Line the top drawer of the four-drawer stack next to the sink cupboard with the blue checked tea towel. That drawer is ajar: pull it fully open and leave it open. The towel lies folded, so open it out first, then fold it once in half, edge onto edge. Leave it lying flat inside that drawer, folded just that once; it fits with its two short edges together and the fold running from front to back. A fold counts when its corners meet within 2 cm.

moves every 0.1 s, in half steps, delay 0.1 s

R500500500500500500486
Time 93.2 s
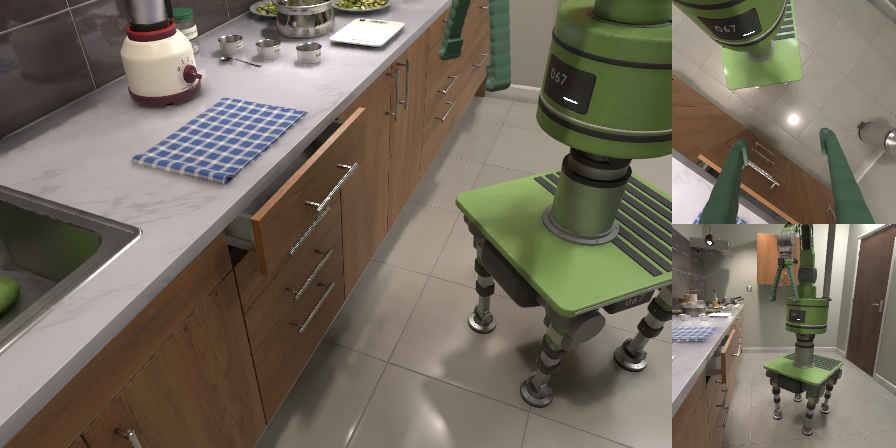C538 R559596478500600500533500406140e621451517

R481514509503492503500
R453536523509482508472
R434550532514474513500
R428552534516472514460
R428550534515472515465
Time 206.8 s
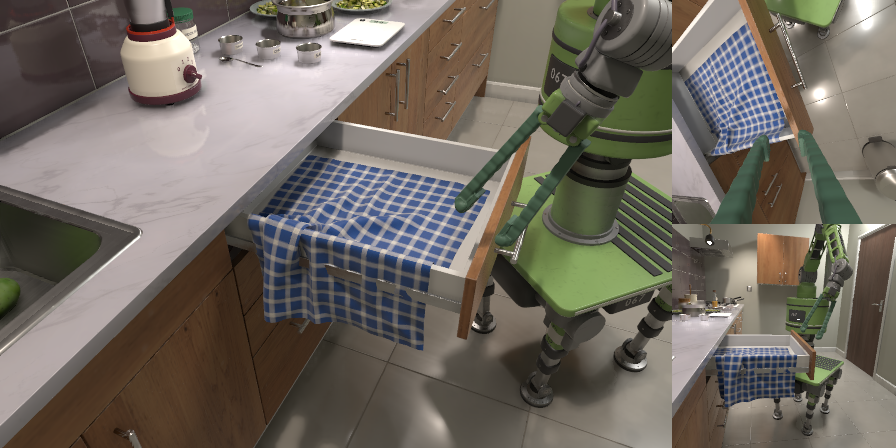C538 R556630413459590512571540442057e618485463

R526524481516470509500
R525526483518470510500
R525528483518470508500
R524530484518470508500
R522530485518470510500
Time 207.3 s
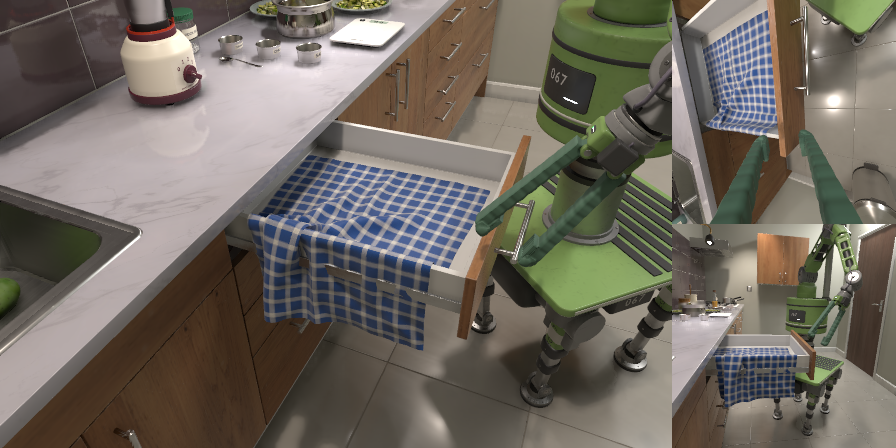C538 R563637408448584513580554472060e626492455

R521532487519472511500
R521532487520472509500
R517534490520472509500
R517536492520472509500
R515536491522472510500
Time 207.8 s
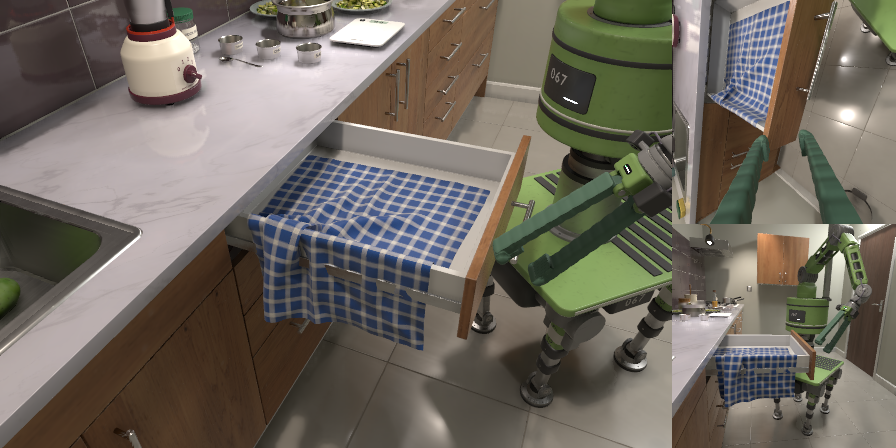C538 R568646404437577513578563505060e633502447

R513536490523472508500
R511538496523474508500
R508540497525474509500
R505542498525474509500
R505542498525476509500
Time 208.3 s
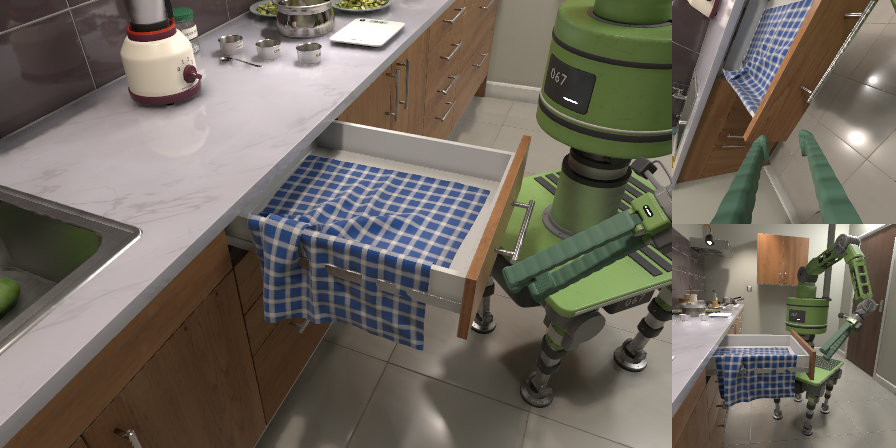C538 R571656403428569512567563538060e638515440

R502542501525476509500
R502544501526476509500
R498546504526478509500
R496546505527478508500
R496546505527478508500
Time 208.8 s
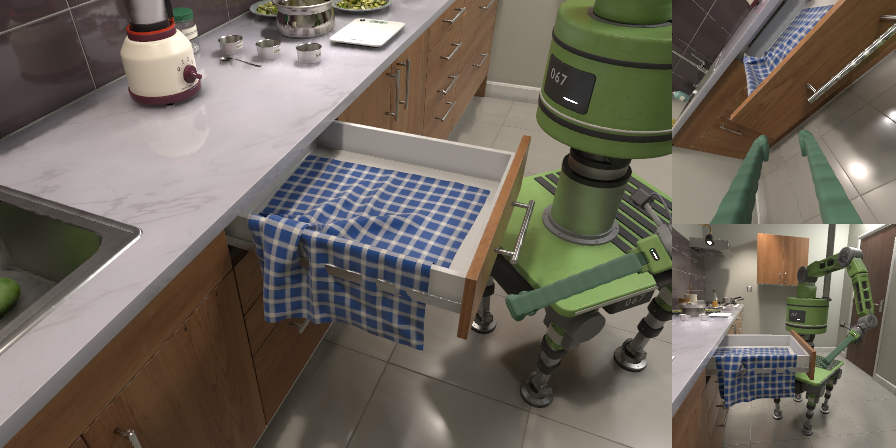C538 R572668403420559512551555566060e643532435

R496546505526478509500
R496548505526478509500
R495546507527478508500
R492544508529478508500
R486544507529478508500
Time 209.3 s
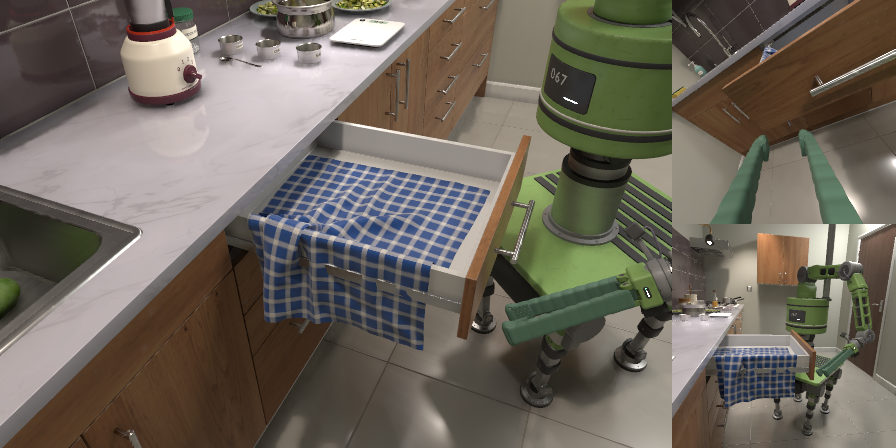C538 R571680404414550511532537587060e645551434

R475544511529480508500
R466540513528482510500
R453536519528484510500
R443532521528484510500
R442526518523488508500
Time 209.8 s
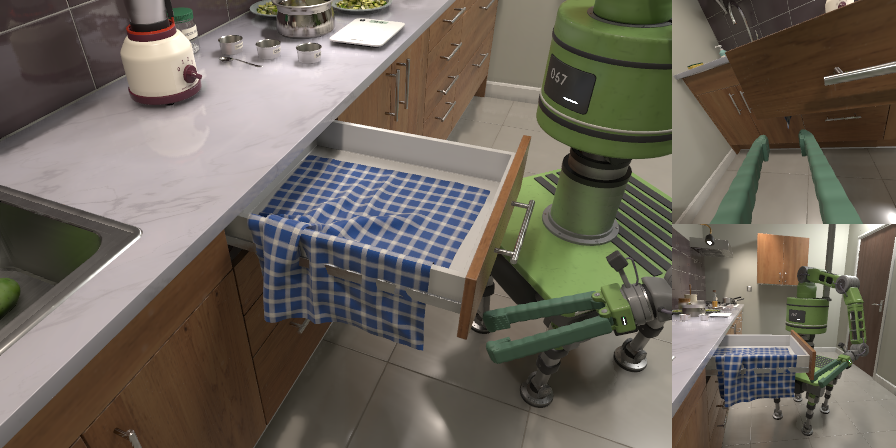C538 R563692408408539508514513598060e642570437

R453520512515492505500
R473510506507494503500
hold
hold
R500500500500500500500
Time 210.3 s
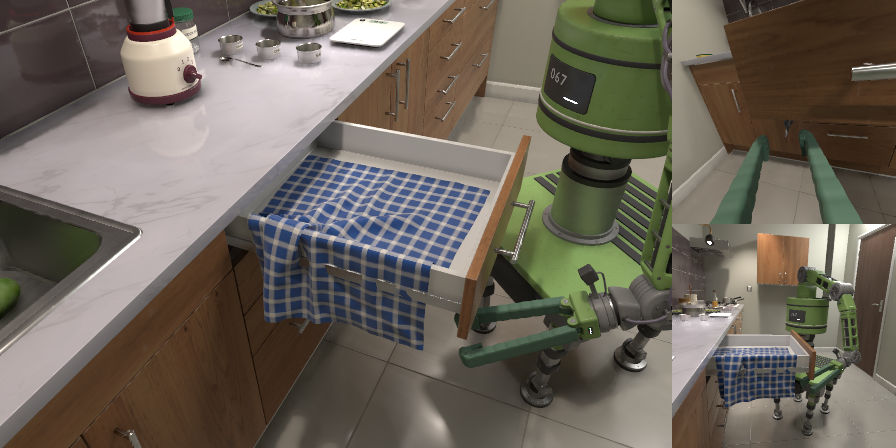C538 R553696411406534507507500600060e637578440

hold
hold
R472508505499502502493
R444514508501502503486
R432518510501502503500
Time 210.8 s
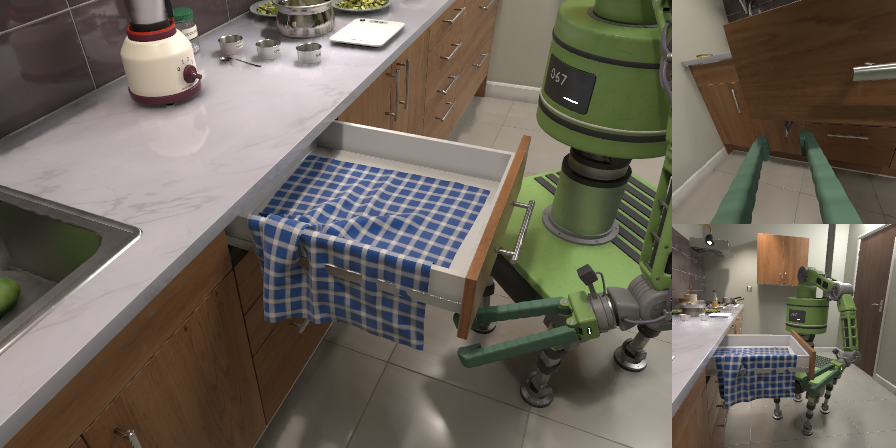C538 R551696411406533508508500600060e635579440

R435516509500500504484
R447516507
R459514504499498502500
R466510503
R472510503
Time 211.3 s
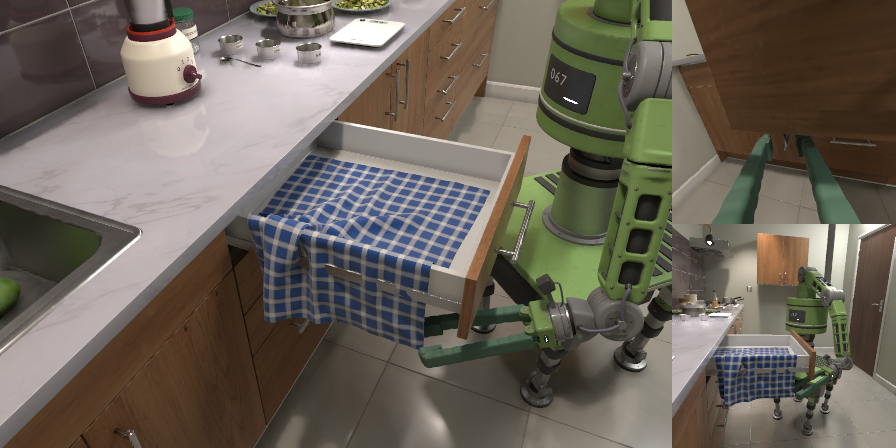C538 R535701413405531510510500600045e626589446

R482504501
hold
hold
R500500500500500500460
R500500500500500500460
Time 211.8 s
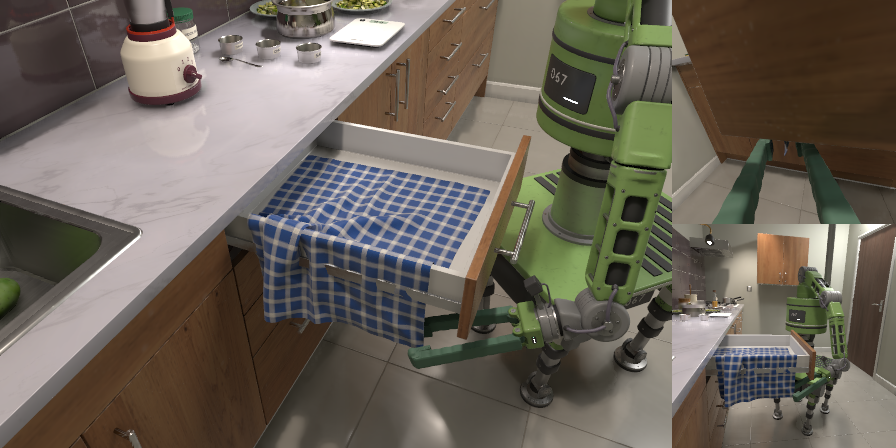C538 R531702413405531509509500600044e623590448

R500500500500500500460
hold
R500500500500500500463
hold
hold
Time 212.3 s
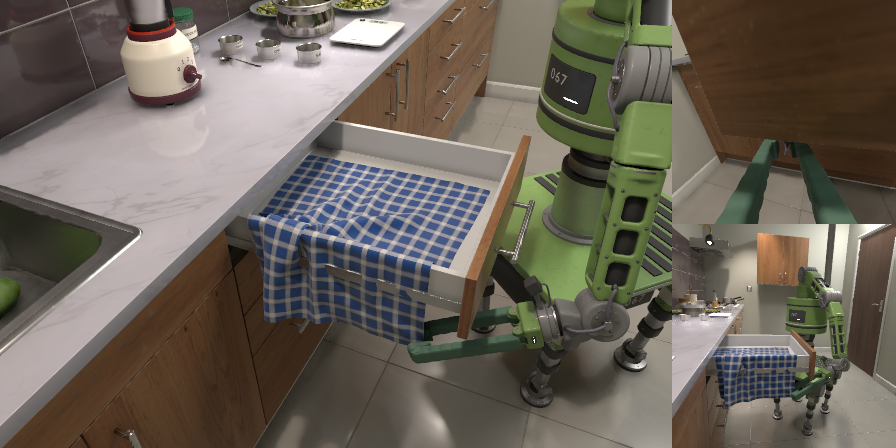C538 R531702413405531509509500600016e623590448

hold
hold
hold
hold
hold
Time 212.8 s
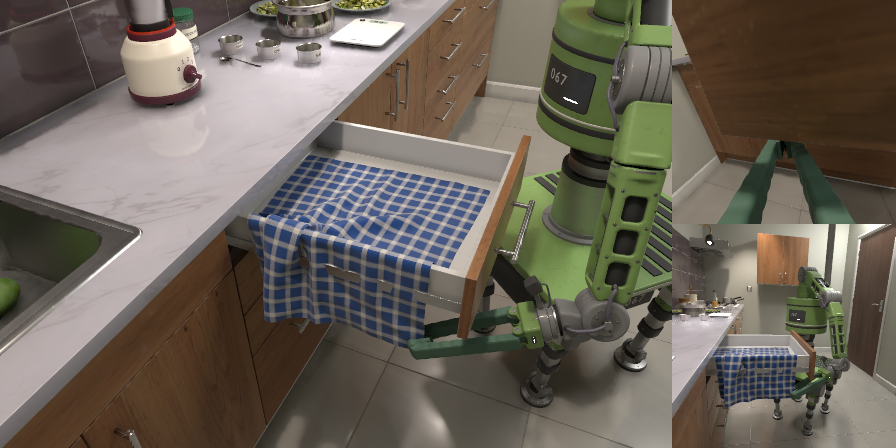C538 R531702413405531509509500600002e623590448

hold
hold
hold
hold
hold
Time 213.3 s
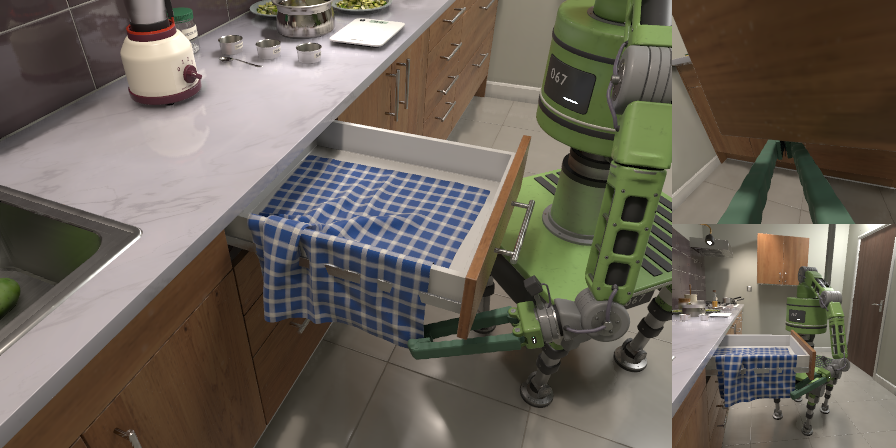C538 R531702413405531509509500600002e623590448

hold
hold
hold
hold
hold
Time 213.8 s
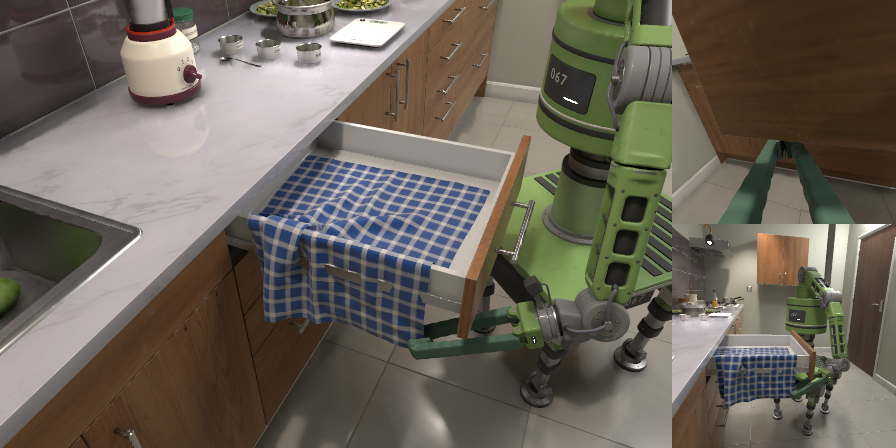C538 R531702413405531509509500600002e623590448

hold
hold
hold
hold
hold
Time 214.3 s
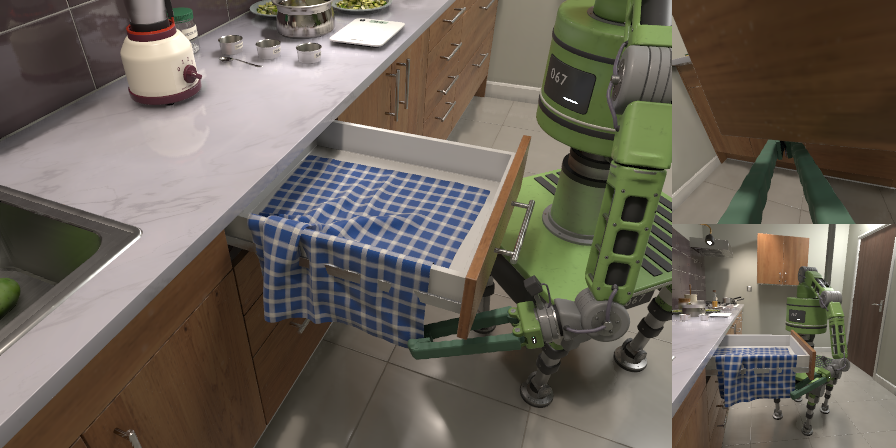C538 R531702413405531509509500600002e623590448

hold
hold
hold
hold
hold
